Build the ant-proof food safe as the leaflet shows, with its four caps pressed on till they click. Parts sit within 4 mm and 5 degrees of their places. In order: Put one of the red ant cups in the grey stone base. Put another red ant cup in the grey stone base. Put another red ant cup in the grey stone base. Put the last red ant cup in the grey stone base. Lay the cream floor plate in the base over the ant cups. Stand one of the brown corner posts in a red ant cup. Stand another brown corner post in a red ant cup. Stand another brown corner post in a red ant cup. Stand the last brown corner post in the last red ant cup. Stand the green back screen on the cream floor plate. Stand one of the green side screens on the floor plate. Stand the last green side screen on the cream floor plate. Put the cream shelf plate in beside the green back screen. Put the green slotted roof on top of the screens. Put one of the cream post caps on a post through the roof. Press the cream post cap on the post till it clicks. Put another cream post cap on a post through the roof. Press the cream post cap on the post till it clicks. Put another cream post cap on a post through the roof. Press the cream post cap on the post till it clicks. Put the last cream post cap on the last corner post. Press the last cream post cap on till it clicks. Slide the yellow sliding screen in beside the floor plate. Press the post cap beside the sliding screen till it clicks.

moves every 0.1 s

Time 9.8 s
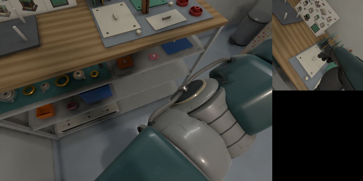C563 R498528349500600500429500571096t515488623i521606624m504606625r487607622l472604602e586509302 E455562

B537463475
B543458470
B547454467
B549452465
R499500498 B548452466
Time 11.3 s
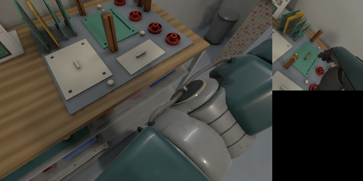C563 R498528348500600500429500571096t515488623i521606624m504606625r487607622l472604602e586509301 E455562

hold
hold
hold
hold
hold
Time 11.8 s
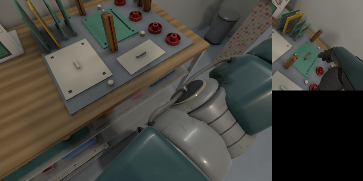C563 R498528348500600500429500571096t515488623i521606624m504606625r487607622l472604602e586509300 E455562

R500496499e501499501
R500489499e501492501
R499481499e501484501
R499474498e500478500
R499472498e500477500
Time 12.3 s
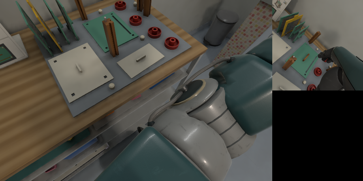C563 R498527348500600500429500571096t515488623i521606624m504606625r487607622l472604602e586510300 E455562

R500473499e500478501
R500476499e501479501
R500477499e501480501
R499479498e501481501
R499479498e501481501
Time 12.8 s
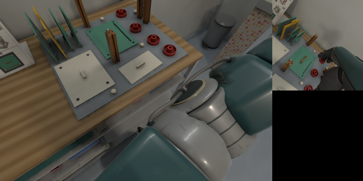C563 R498527348500600500429500571096t515488623i521606624m504606625r487607622l472604602e585509300 E455562

R499480499e502482501
R500485499e503485502
hold
hold
hold
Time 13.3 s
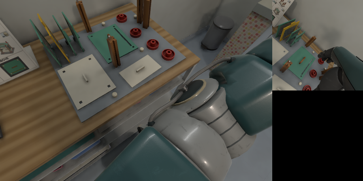C563 R498529348500600500429500571096t515488623i521606624m504606625r487607622l472604602e586510301 E455562

hold
hold
E503497
E519481
E544457
E565438
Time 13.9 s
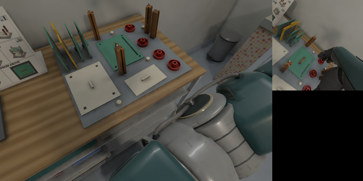C560 R505529347500600500434500575096t515488623i521606624m504606625r487607622l472604602e590510294 E458559

E566437
E547456
hold
hold
hold
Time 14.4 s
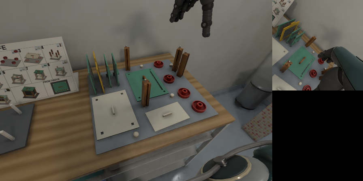C547 R532534339500600500453500588096t515488623i521606624m504606625r487607622l472604602e602515268 E472546

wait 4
Rr500498500
Ri501500500m501500500r500475500l501490505
Ri502500500m502500500r501445484l504460505
Ri502500500r502441458l507438483
Rr502463446l506449456
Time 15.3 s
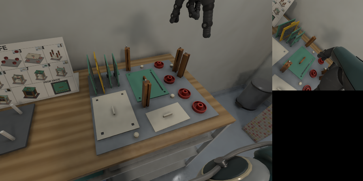C547 R532534339500600500453500588096t515488623i523605624m506606625r488552604l476562606e602515268 E472546

Rr501488463l503477457
Rl500498474
Rr500501497l500500494
R500500499r501500498l501500498
R504506499l501500498
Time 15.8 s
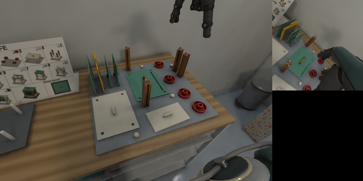C547 R533534339500600500453500588096t515488623i523606624m506606625r490540566l479538562e602515268 E472546

R508513499500501500500t500501500i500499500m500499500l501500498
R514521500500502500500l500500499
R519527501500502500500t500502501i501498501m500498500l500501499
R523534503500502500500e516532493
R526539504500503500500t500502501i500498501m500497500
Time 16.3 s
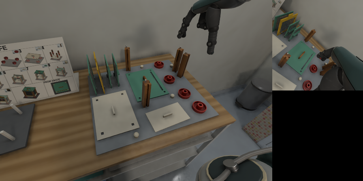C547 R542548341499600500456500590096t515490624i524604625m506604625r491540566l479539559e608527266 E472546

R527541504500503499500
R527541503500503499500t500503501i500498500m500497500
R527542504500503499500t500506501i500499500
R527542505501503499500t500514503i500496502m500495501r499501498l500500498
R528542504501503499500t500501500i500499500m500498500r499500500l500499500
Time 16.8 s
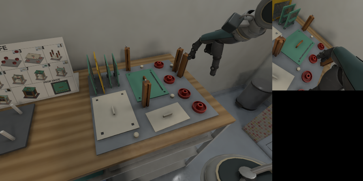C547 R556569343500600500461500592085t515500626i524600626m506599626r490540565l479539558e612534255 E472546

R528542503500504500500t500506501i500494501m500495500r500500499l500500499
R529542503500504500500t500495498i500502499m501500499r500500502l500500501
R529541505500503500500t500498499i500503498m501499500
R528541505500503499500i500506498r500500501
R525541505500503499500t500500499m500499500
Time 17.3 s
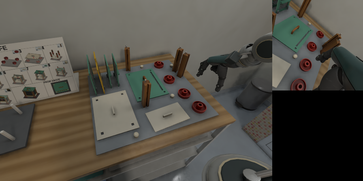C547 R571591346500600499466501594084t515497625i523595627m507597625r490540566l478539559e613535248 E472546

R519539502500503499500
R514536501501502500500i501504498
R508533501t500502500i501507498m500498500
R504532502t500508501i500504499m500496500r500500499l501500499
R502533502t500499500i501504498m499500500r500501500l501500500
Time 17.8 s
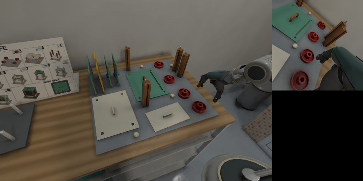C547 R577609347499600500468500595079t515502625i523597627m507594625r490540566l479539559e613536250 E472546

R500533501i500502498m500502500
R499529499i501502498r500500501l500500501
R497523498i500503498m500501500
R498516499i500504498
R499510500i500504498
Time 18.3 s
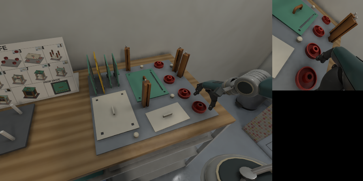C547 R577621347500600500468500595083t515497624i523595627m506596625r490540566l479539560e613537255 E472546

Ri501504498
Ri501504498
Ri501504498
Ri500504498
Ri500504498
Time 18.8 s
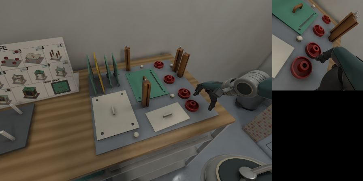C547 R577622347500600500468500595083t515497624i524595627m506596625r490540566l479539560e613538255 E472546

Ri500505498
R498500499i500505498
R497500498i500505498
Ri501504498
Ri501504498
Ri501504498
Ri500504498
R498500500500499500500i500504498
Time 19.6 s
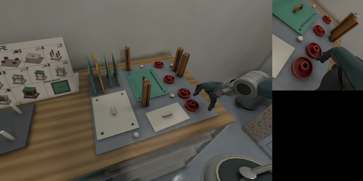C547 R576622347500600500468500595083t515497624i524595627m506596625r490540566l479539560e613537255 E472546

R497500500500497500500i500504498
R496500500500493500500i500504498
R495501500500489500500i500504498
R494502501500486499500i501505498
R493502501500485499500i501505498
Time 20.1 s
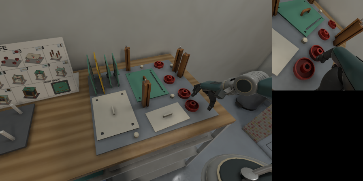C547 R575623347500600500458500591083t515497624i523595627m506596625r490540566l479539560e614540257 E472546

R492502501500484500500i501505498
R493503502500484500500i500504498
R493503502500484500500i500504498
R493502501500484500500i500504498
R493502500500484500500i500504498
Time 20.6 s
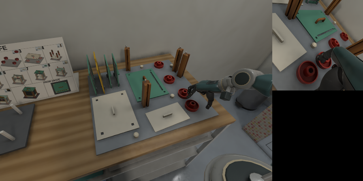C547 R572624348500600500432500574083t515497624i523595627m506596625r490540566l479539560e614546260 E472546

R493502501500484500500i501504498
R493502501500485500500i501504498
R494502501500486500500i501504498
R495503500500489500500i500504498
R496504500500491500500i500504498
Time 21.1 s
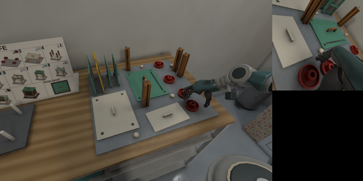C547 R569625349500600500417500555083t515497624i524595627m506596625r490540566l479539560e614551264 E472546

R497505499500494500500i500505498
R499507500i500505498
R500510500i500505498
R499513500i501504498
R499512499i501504498
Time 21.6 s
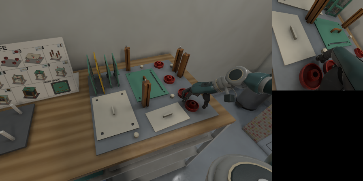C547 R569630349500600500413500550083t515497624i523595627m506596625r490540566l479539560e614552267 E472546

R499510499i501504498
R500506499i500504498
Ri500504498
Ri500504498
Ri500504498
Rt500502500i500503498m500499500
Rt500506500i500504498m500495500
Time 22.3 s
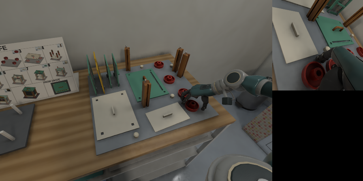C547 R569633349500600500413500550083t515498624i523594627m506596625r490540566l479539560e614553268 E472546

R499500499t500506500i500505498
Rt500506500m500495500
Rt500506500i501505498m500495500
R499499499t500506500m500495500
Rt500505500i501509497m500495500
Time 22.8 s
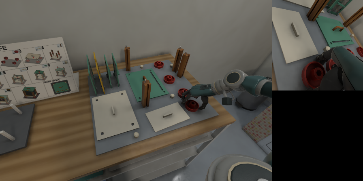C547 R569633349500600500413500550069t515507624i523595627m506588625r490540566l479539560e614553268 E472546

Rt500505500m500495500
Rt500506500i500505499m500497500r500500499
Rt500516499i500498500m500493499r500500497l500500498
Rt501525497i499491502m500488498
Rt501525497i499491502m500486498r500500497l501500497
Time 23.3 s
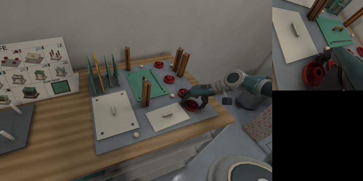C547 R569633349500600500413500550065t516513624i523596627m506589625r490540564l479539558e614553268 E472546

Rt500523496i499491501m500482497r500500497
Rm500479496r500500497l501501497
Rt500522496i500495500r500500497
Ri500496500r500500497l500500498
R499495499i500497500m500480497l500500498
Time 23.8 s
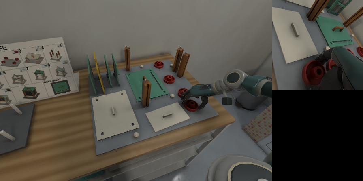C547 R569633349500600500413500550061t516514624i523590628m506589625r490540560l479540555e614553268 E472546

R499489499t499523496r500501497l500500498
R499482499
R499476499l500501498
R497475499
R495476498r499501499
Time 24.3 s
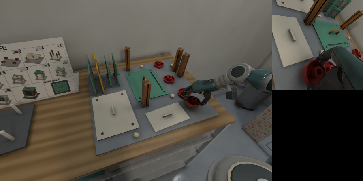C547 R568624349500600500413500550061t516514624i523590627m506589625r491541557l478541552e614551265 E472546

R492478496
R489479493500498500500
R481481489500494500500r500502499l500501499
R472483485500491500500e500503501
R464486481500489500500
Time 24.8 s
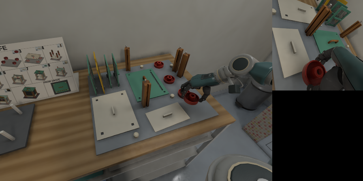C547 R561615345500600500410500544061t516514624i523590627m506589625r490543556l478542551e614550263 E472546

R461488478499488500500
R459488476499487500500
R458487475500487500500
R457488474500488500500
R458488473500488500500
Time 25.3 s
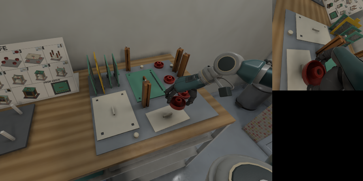C547 R541609333501600500403501523061t516514624i523590627m506589625r490543556l478542550e614551267 E472546

R460488474499489501500
R465489478500490501500
R471491482500491501500
R477492486500493500500t498523496m501480497
R483494489499495500500
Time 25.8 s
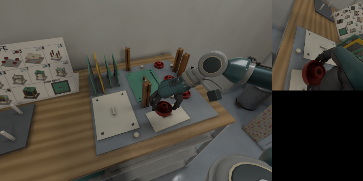C547 R524604323500600500400500506061t515514624i523590627m506589625r490543556l478542550e612553275 E472546

R488495492500497500500
R493497495
R497498497500499500500
hold
hold
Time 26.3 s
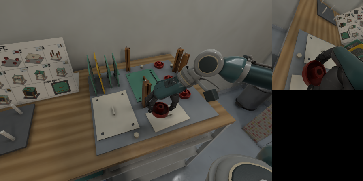C547 R521603321500600500400500503061t514514624i523590627m507589625r490543556l478542550e611553277 E472546

Rt501523496
B500503500
B502510501
B504520503
B507530504
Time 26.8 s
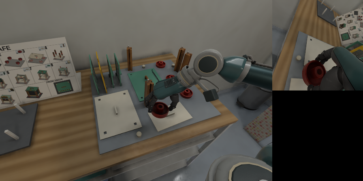C547 R520603321500600499400500503061t514514624i523590627m507589625r490543556l478542550e612553277 E472546

B509540505
B511548506
B512555507
Rt502523496m499480497 B513561508
B514566508
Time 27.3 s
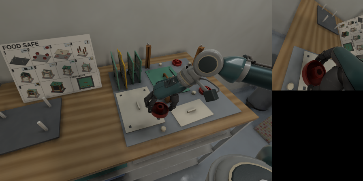C547 R521603321500600499400500503061t515514624i523590627m506589625r490543556l478542550e614553277 E472546

B515570508
B516571509
B516571509
B516570509
B515568508
